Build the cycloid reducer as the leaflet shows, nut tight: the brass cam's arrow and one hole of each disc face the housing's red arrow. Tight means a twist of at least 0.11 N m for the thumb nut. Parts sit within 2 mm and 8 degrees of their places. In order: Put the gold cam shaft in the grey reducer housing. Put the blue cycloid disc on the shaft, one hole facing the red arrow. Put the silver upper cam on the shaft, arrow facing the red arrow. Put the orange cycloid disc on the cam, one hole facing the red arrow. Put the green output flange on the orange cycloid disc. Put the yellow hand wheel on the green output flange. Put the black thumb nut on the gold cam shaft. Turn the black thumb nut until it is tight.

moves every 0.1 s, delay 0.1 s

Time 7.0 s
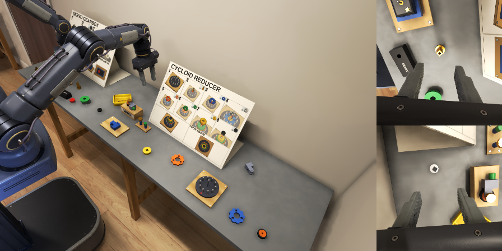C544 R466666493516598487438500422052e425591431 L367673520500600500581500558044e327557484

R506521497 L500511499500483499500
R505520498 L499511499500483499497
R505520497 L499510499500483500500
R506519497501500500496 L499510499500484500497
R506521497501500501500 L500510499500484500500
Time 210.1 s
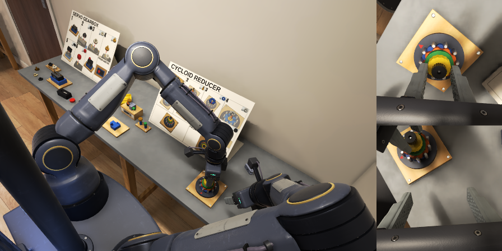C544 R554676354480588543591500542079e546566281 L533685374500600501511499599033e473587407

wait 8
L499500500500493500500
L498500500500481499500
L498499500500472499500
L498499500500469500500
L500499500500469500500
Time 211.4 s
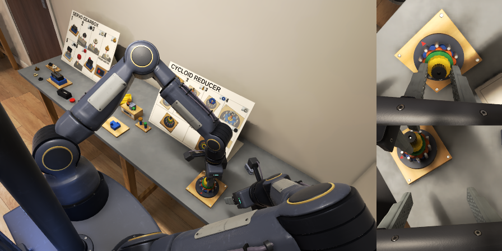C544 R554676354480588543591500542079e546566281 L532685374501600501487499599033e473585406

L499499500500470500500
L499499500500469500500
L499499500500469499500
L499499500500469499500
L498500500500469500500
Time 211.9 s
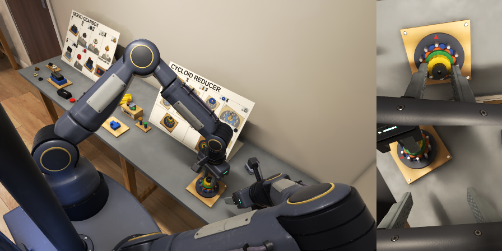C544 R554676354480588543591500542079e546566281 L532685374500600501438499579033e474582401

L499499499499469500500
L499499500500470500500
L499499500500469499500
L499499500500469499500
L498499500500470500500
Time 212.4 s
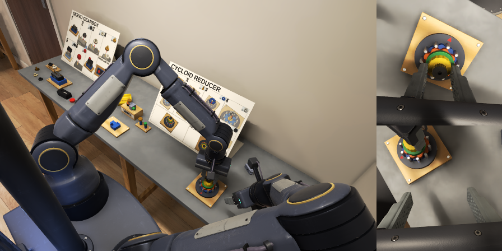C544 R554676354480588543591500542079e546566281 L532685374500600501405500532033e474578396

L498500500500470500500
L498500500500469500500
L498499500500470500500
L499499500500470499500
L499499500499469499500
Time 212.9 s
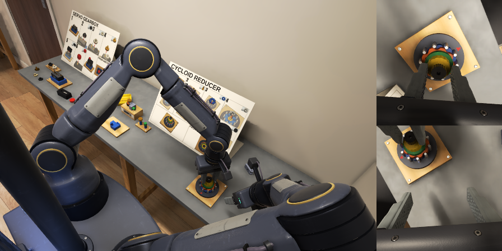C544 R554676354480588543591500542079e546566281 L532685374500600501403500474033e475575391

L499499500499469500500
L499499501500470500500
L499499500500470500500
L498499500500469500500
L498499500500470500500
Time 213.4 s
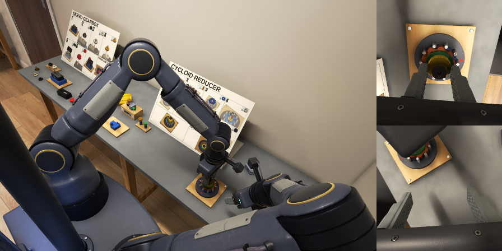C544 R554676354480588543591500542079e546566281 L532685374500600500438500422033e476573385

L499500500500470500500
L499500500500469499500
L499499500500475499500
L499499500500488500500
hold
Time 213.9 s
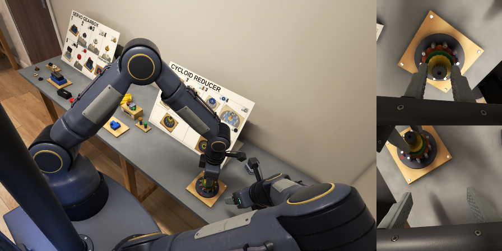C544 R554676354480588543591500542079e546566281 L532685374501600501487501401033e476571379

hold
L498499500
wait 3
L499499500500500500495
hold
hold
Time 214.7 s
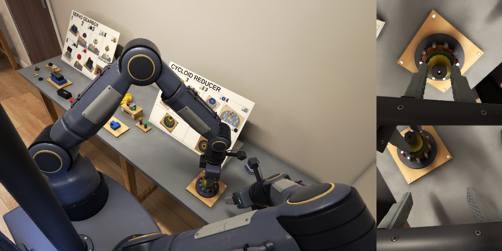C544 R554676354480588543591500542079e546566281 L533685374500600501489501401033e477571379

L499500500500500499495
L499500500500500499495
L498499500500500500495
L498499500500500500495
hold
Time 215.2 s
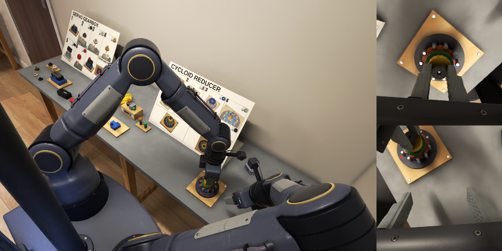C544 R554676354480588543591500542079e546566281 L533685374501600501489501401021e476571379

hold
L499499500500500500495
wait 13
L499499500500509500500
L499499500500525500500
L498499500500536500500
L498499500500534500500
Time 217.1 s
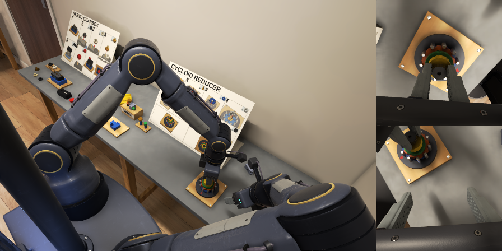C544 R554676354480588543591500542079e546566281 L533685374500600501473501404021e476572381

L499499500500524500500
L499499500500516500500
L499499500500514500500
L498499500501514500500
L499499500501513500500
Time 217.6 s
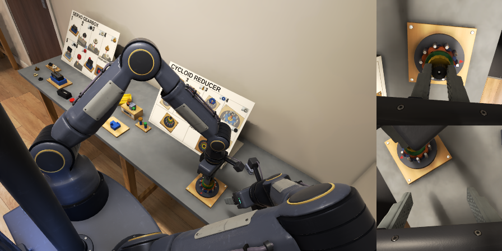C544 R554676354480588543591500542079e546566281 L532685374500600500435500424021e476573386

L499499500500513500500
L499499500500514500500
L498499500500513500500
L499499500500495500500
hold
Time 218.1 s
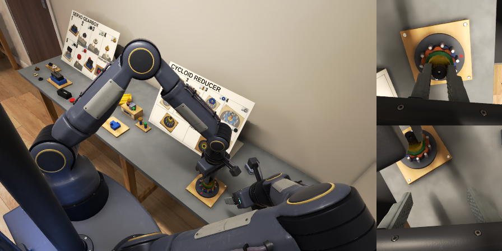C544 R554676354480588543591500542079e546566281 L532685374500600501418501443021e475574388

hold
hold
hold
L499499500500500500515
L499499500500500500512
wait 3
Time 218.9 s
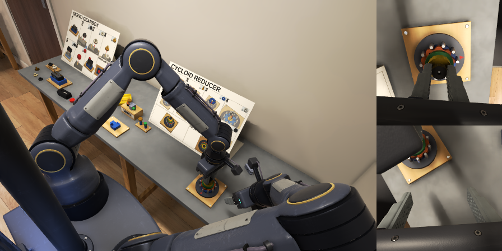C544 R554676354480588543591500542079e546566281 L532685374499600501423500436021e476574387

hold
hold
hold
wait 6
L498500500500493500500
L498500500500481500500
